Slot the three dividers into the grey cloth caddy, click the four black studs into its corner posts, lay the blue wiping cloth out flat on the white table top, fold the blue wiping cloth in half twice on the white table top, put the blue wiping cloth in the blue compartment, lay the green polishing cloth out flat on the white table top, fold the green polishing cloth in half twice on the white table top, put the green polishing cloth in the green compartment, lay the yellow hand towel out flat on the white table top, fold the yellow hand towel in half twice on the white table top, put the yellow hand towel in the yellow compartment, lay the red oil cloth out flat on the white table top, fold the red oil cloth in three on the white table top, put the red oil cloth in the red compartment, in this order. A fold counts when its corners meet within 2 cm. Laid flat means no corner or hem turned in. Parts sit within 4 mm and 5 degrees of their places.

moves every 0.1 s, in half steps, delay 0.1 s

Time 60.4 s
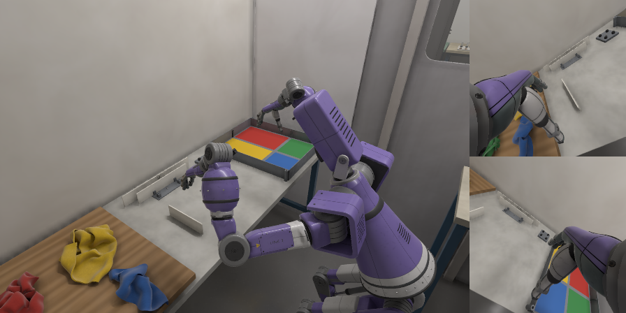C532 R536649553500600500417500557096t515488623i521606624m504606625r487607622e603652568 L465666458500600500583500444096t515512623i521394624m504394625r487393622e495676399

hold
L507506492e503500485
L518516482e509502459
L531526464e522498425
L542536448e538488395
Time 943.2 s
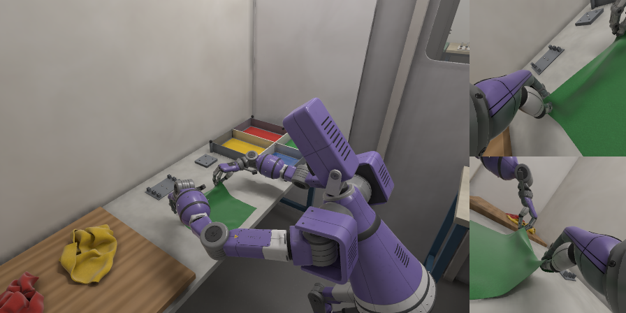C532 R471725547441576474430436470000t515541625i521553626m504551627r487547621e576704528 L433724496500600500561500420000t514456622i521444625m504445624r487449622e482680410

R490520508502502498500 L489520507
R490520508502504498500 L490520508
R490520508 L490522508
R490520508 L490522508
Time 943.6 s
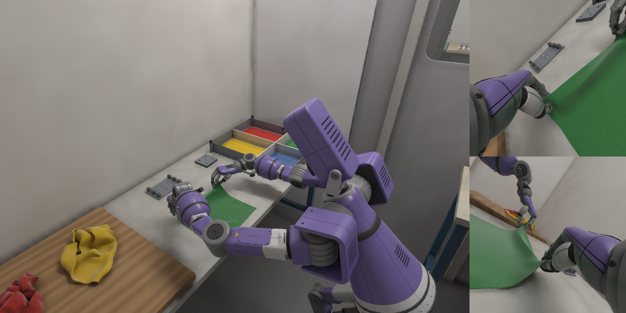C532 R469730548441577476428436471000t515541625i521553626m504551627r487547621e572702527 L431729498500600500561500420000t514456622i521444625m504445624r487449622e484682415

R492518508502502498500 L490520508
R493518506502504498500 L493516506
R497512507 L497510505
R499506504 L498506502
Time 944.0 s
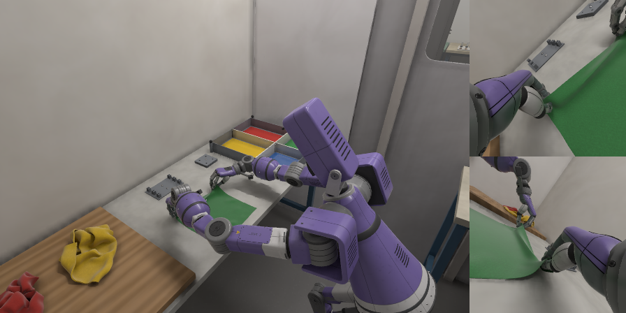C532 R467734550441578478427437472000t515541625i521553626m504551627r487547621e566698525 L429733500500600500561500420000t514456622i521444625m504445624r487449622e485683419

hold
R500502500
hold
hold
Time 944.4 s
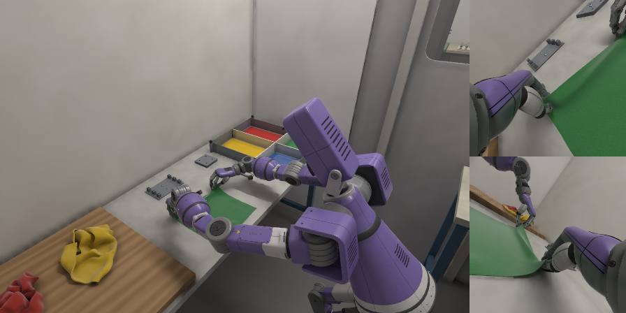C532 R467734550441578478427437472000t515541625i521553626m504551627r487547621e565696525 L429734500500600500561500420000t514456622i521444625m504445624r487449622e486684419

R500500498 L497498503
R498500498t502515494i499490496m501494497r500502500 L495498505t502495498i499506498m500501500r500498500
R496498499t501503498i500501499m500502498r500508500 L496498511t501507501i500497500m500494501r500492500
R493494497t500501499i500499499m500501499r500506500 L494500512t501509502m500496501
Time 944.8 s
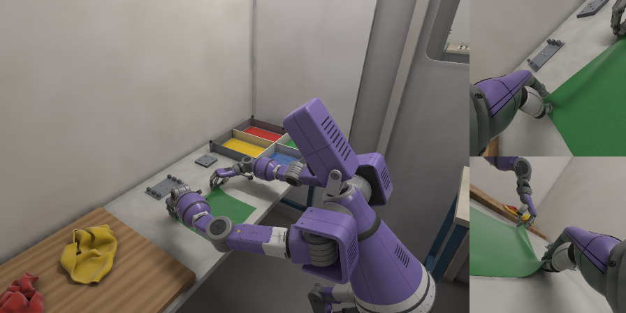C532 R467734550441578478427437472000t515541625i521553626m504551627r487547621e565696525 L429734501500600500561500420000t514456622i521444625m504445624r487448622e486683421

R493496497t500494500i500505499m500507499r500508500 L492498512t501516502i500491500m500491500r500489500
R496496501t500496500i500501499m500503500r500503500 L492494510t500517502i500486501m500488501r500488500
R506496509t501491500i500507499m500507500r500507500 L495486507t500516500i500485500m500486500r500485500
R514498517t500498500i500502500m500502500r500503500e495478505 L498480502t500510500i500490500m500490500r500490500
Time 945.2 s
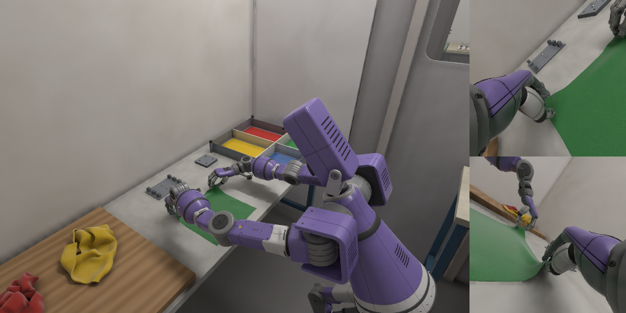C532 R465734550441578478427437472004t515538624i521556625m504557625r487556621e564694524 L427733503500600500561500420020t515470624i521436625m504436625r487436622e488682426

R519498520t500494500i500507500m500506500r500508500 L502478502r500494500
R518496518t500498500i500503500m500503500r500503500 L502478500
R523500520t500493500i500507500m500508500r500508500e507492511 L502478498
R521498522t500498500i500502500m500502500r500502500 L503478493t500501500i500499500m500499500r500499500
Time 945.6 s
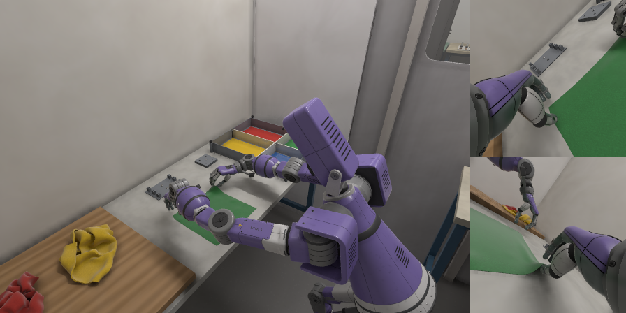C532 R469733554441578478427437472015t515532624i521562625m504562625r487562621e564692526 L427729503500600500561500420039t515480624i521426625m504426625r487426622e487680425

R519494520500502500500t500493500i500506500m500506500r500506500e532532515 L504480491t500501500
R518494508500506498500t500493500i500506500m500506500r500506500 L506486490502498502500
R520492498500506498500 L508486492
R523484495500508498500t500499500i500501500m500501500r500501500 L512484489503498503500t500502500i500498500m500498500r500498500e488494464
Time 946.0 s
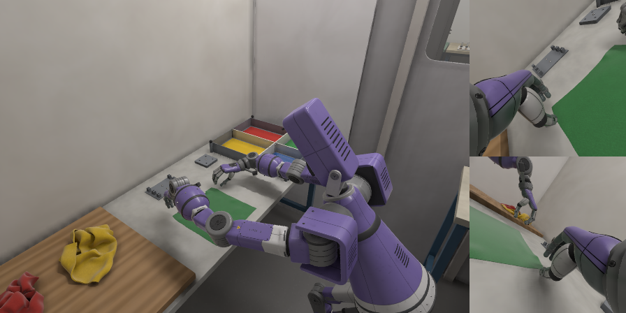C532 R473732558442578479426438474028t515525624i521568625m504568625r487569621e572699529 L428725502499600501561501421041t515481624i521425625m504425625r487425622e485679421

R532478495501514496500t500496500i500504500m500504500r500504500 L514486480505498505500
R541472491501518496500t500499500i500501500m500501500r500501500 L517486476507498505500t500502500
R546466486501520496500t500493500i500507500m500507500r500507500 L522486470510496506500t500503500i500498500m500498500r500498500
R544464486501522496500t500499500i500501500m500501500r500501500e582516517 L524484468510496508500t500502500
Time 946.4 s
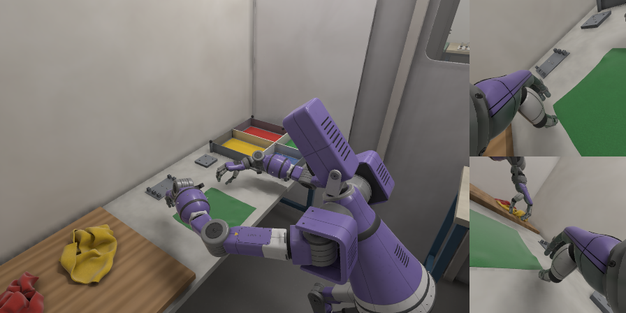C532 R480728557442581486422441481036t515521624i521572625m504573625r487573621e588709532 L431722498496600504562506422044t515483624i521423625m504423625r487423622e482679411

R538470487501520496500t500494500i500506500m500506500r500506500 L522488470510496506500t500502500i500498500m500498500r500497500
R528478490500514498500 L516490478507498503500
R517488494 L510494488
L503498497500500500500
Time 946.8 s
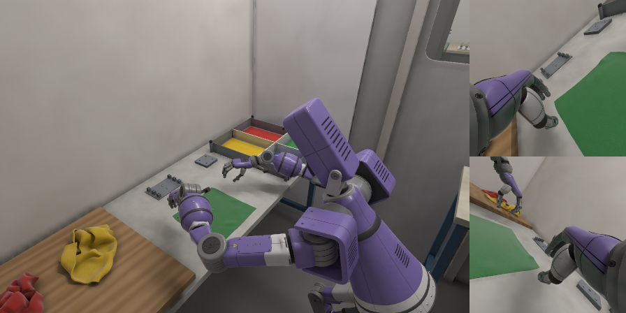C532 R489722555443582495418443492046t514516624i521578625m504578625r487578621e603710536 L435718492490599511564515425049t515485624i521421625m504421625r487420622e481681398

R500498500500500500500
hold
hold
L500500500 B499500500
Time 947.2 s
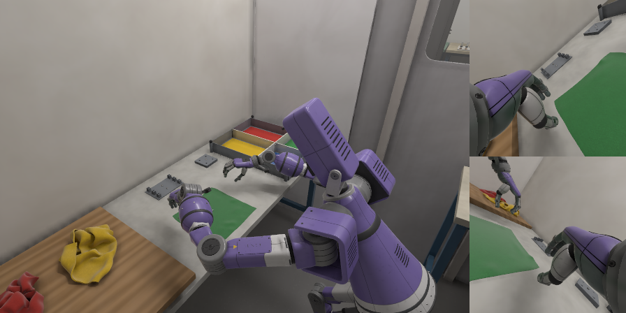C532 R490721554444582496418443493049t514515624i521579625m504579625r487579621e604710536 L436718492490599511564515425049t515485624i521421625m504421625r487420622e481681398

B492500500
B479501500
R503498497500500500500 B467502500
B465502500
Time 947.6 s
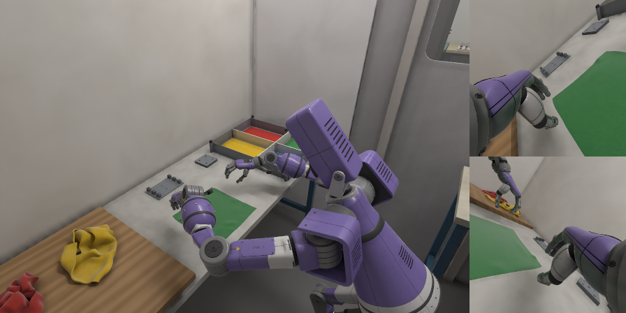C532 R494722551444583495418444493049t514515624i521579625m504579625r487579621e607710534 L440719489491599511564514424049t515485624i521421625m504421625r487420622e484681395

R502498498 B474501500
hold
hold
hold
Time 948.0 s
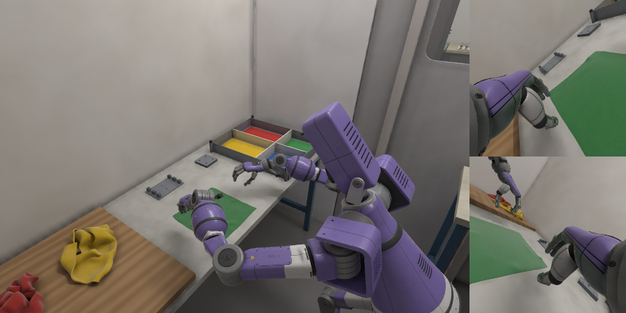C532 R501721545444582496418443493049t514515624i521579625m504579625r487579621e616710527 L448718482490599511564515425049t515485624i521421625m504421625r487420622e492681388

hold
hold
hold
hold
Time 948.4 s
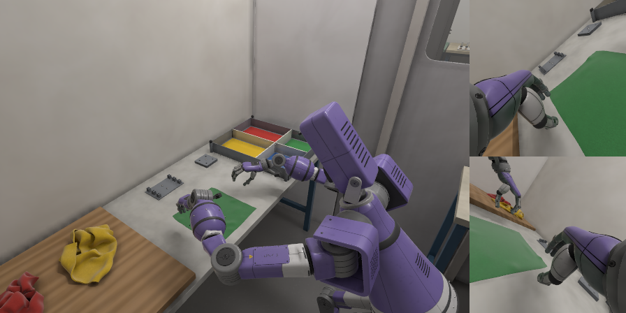C532 R501721545444582495418443493049t514515624i521579625m504579625r487579621e615710527 L447718483490599511564515425049t515485624i521421625m504421625r487420622e492681389

R505500493499504496500t501497500i500502500m500502500r500502500 L507502496t500503500i500498500m500498500r500498500
R512496481500510490500t501498500 L520502489500498500500i500497500
R518496469498518484500t500494500i500506500m500505500r500506500 L531502481500496500500t500506500i500494500m500494500r500495500
R520494461498522482500t500498500i500502500m501502500r500502500 L538504477500494500500t500502500i500498500m500498500r500498500
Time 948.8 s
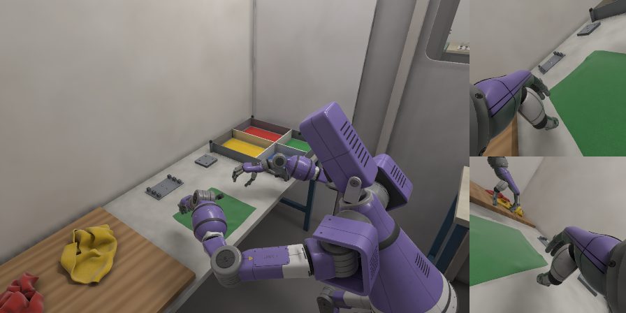C532 R502721543448585498415448498053t515513624i521580625m503581625r487581621e617710528 L450718481490599511565515425053t515487624i521419625m504419625r487418622e492681387

R519496459498522480500t500493500i500506500m501506500r500506500 L542504476t500506500i500494500m500493500r500494500
R517496457498524480500t500498500i500502500m500502500r500502500 L544504476500496500500t500502500i500498500m500498500r500498500
R518496459498524480500t500493500i500507500m500507500r500507500 L542504478500494500500t500507500i500493500m500493500r500493500
R522498460498524480500t500498500i500502500m500502500r500502500 L542508478t501502500i500499500m500499500r500499500
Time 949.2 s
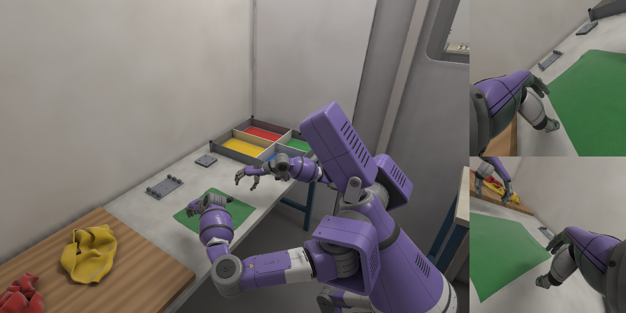C532 R507720534461592505409461514063t515508625i521586625m504586625r487586621e619710528 L459719476489599511567516428063t514492624i521414625m504413625r487413622e492683380

R523504458498522480500t500493500i500507500m500507500r500507500 L544510476500496498500t501507500i500494500m500494500r500494500
R523510454496522482500t500498500i500502500m500502500r500502500 L547510471t500502500i500498500m500498500r500498500e504498470
R522512452495520487500t500493500i500507500m500507500r500507500 L551514470t500507500i500493500m500493500r500493500
R524514450495520487500t500497500i500503500m500503500r500503500 L551518472t500502500i500498500m500498500r500498499
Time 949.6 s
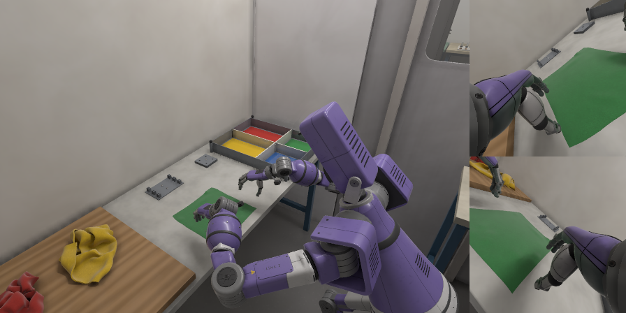C532 R513721525474596508409473530074t515502625i521591625m504592626r487592622e615712526 L469721471489599511569516430074t515498624i521409625m504409625r487408622e493684373

R526518449495520487500t500493500i500506500m500506500r500506500 L549522473t500507500i500494500m500494500r500494499
R523520454495518487500t500497500i500503500m500503500r500503500 L545522473t500502500i500498500m500498500r500498500
R518518459497514488500t500496500i500504500m500504500r500504500 L538520475t500504500i500496500m500495500r500495500
R511510469498510492500 L525514484t500502500
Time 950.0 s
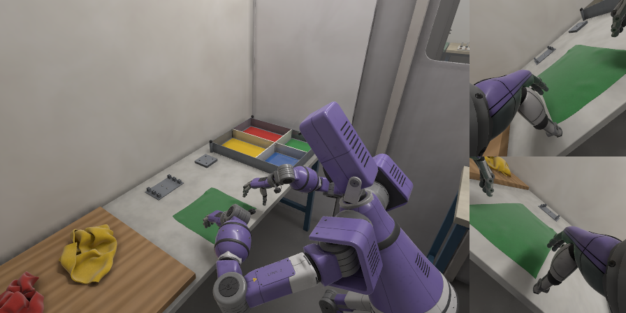C532 R518725514484598507412483544087t515496625i521598625m504597626r487598622e612716522 L479726465489599511569515429085t515503624i521403625m504403625r487403622e495686367

R506504482 L513508493
R501502496
hold
hold
R502510500 L502508498
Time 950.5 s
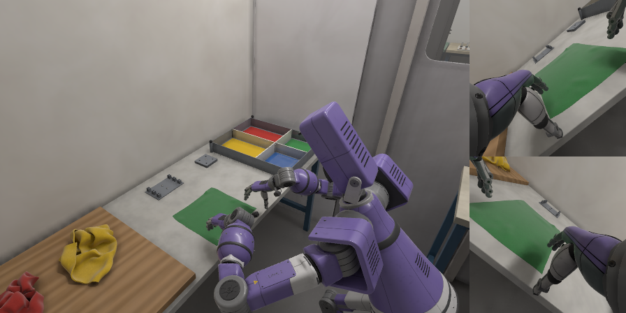C532 R520726511487599507413485547090t515494625i521600625m504599626r487600622e610717521 L482727463490599511569515429090t515506624i521401625m504401625r487400621e496687365

R503520497e513504501 L505518495
R505532493 L510532492
R504540491 L515540493
R506540490 L515540493e505510495
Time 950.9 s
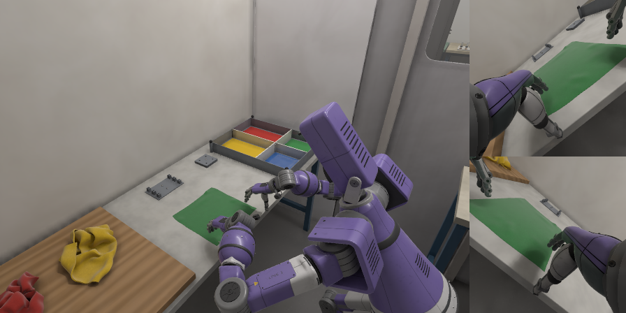C532 R520730510487599507413485547090t515494625i521600625m504599626r487600622e612718520 L483731462490599511569515429090t515506624i521401625m504401625r487400621e497689364

R505534493 L510532492
R501526496 L503524495
R500520498 L502520498
R500514500 L500514500
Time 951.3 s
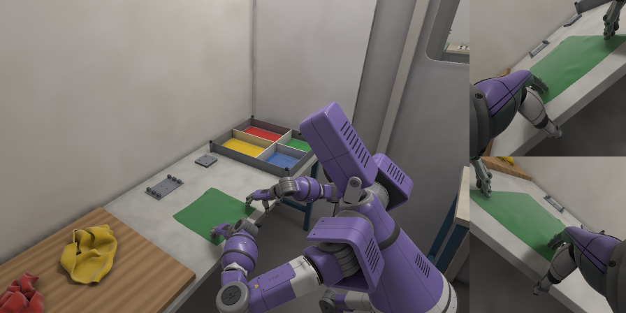C532 R521738509487599507413485547090t515494625i521600625m504599626r487600622e615721518 L485738461490599511569515429090t515506624i521401625m504401625r487400621e498691362

R500510500 L500510500
R500506500 L500508500
hold
L500506500498500498500m501501500
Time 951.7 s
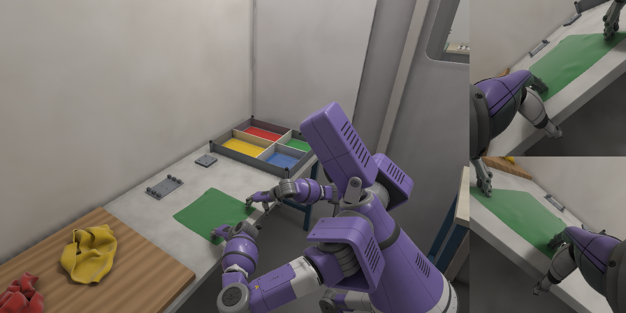C532 R521740509486599507413484547091t515494625i521600625m504600625r487600622e616722518 L485740461489599511569516430090t515506624i521401625m504400625r487400621e498692362

hold
Lm501502501
R502504500
R505504497 L503506497i499500500
R509504494m500499500 L509506494
R514504491m500498500 L516506488m500503501
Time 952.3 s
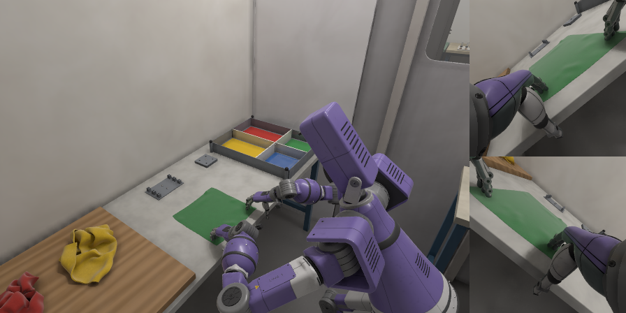C532 R521740508486599508413484547091t515494625i521600625m504601625r487600622e616722518 L485740460488599511569516430091t515506624i521401625m504399625r487400621e498692362

R518504488m500497500 L519506483m500504501
R521504485 L520504481m500505501
R521504483i500499500 L523504483
R521504483m500497501 L523504483i501500500m500506500
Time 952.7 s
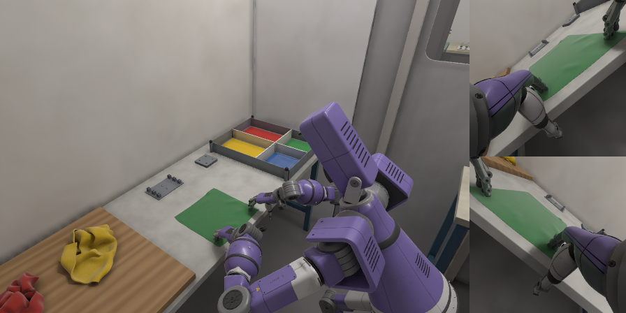C532 R525740506486599508413484547091t515494625i521600625m504601625r487600622e619723517 L489740458489599511569516429091t515506624i520400625m504398625r487400621e499692360

R521504483 L522506481
R523506483m500496501 L522506481
R523506483e515498501 L523506483
R523504483 L523506483m500504501
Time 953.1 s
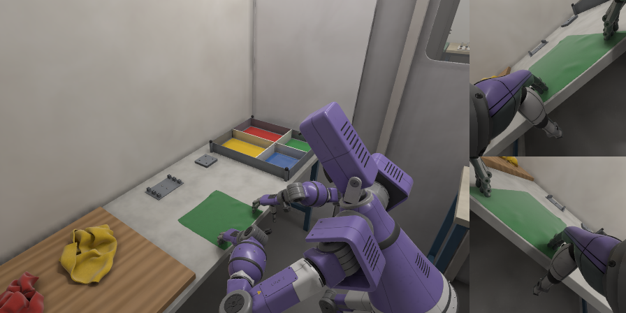C532 R529740502486599508413484547091t515494625i521599625m504601625r487600622e622724517 L493740454488599511569516429090t515506624i521401625m504401625r487400621e500692357

R521504485 L521506483
R518504488 L517506486
R512504491m500496500 L512506489m500504501
L507506492
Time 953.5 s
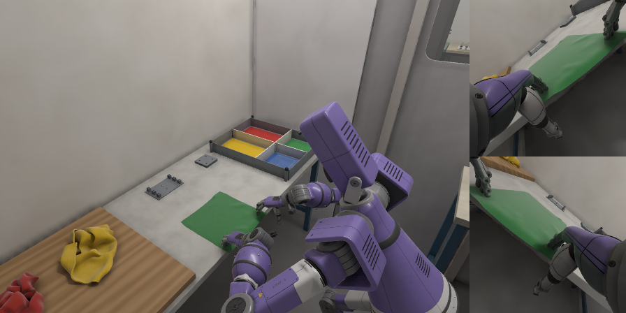C532 R534740499486599508413484547090t515494625i521599625m504600625r487600622e625724517 L498740451488599511569516429090t515506624i521401625m504400625r487400621e501692354

hold
hold
Rm500497501
Lm500505501
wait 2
R500498498 L502498500
R497490497 L502490502i500501500m500506501
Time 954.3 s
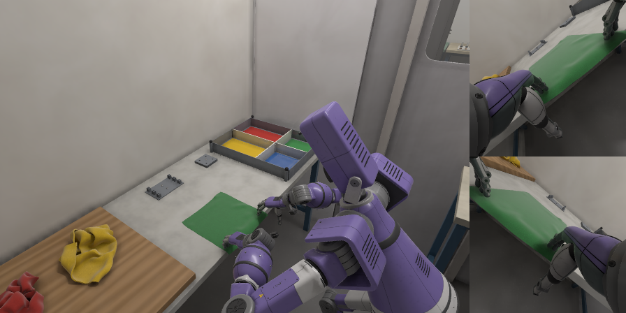C532 R534740499486599508413484547090t515494625i521599625m504599625r487600622e625724516 L498740450488599511569516429090t515506624i521401625m504400625r487400621e502692353

R496486499503500505500t500501500m500499500 L499488504505500503500
R496490501508500517500t501500500i500499500m500501500r501499500 L495490503513500511500t500499500m500500499r500501500
R500500502512500524500t500501500m500502500 L494498499518500518500m500497499e512504479
R501508506514500528500m500501500 L495508497521500522500t500499500i500501500
